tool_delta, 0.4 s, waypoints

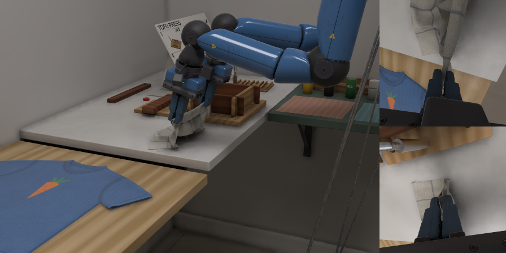R 39 408 1465, -25 96 12, 83 27 -48, 8. L -42 406 1301, -25 96 12, 86 28 -42, 8. Base. Camera 506, 0 32 95, 100 1 0

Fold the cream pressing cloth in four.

R504548530487501499499 L500549531486501499499 B500500500
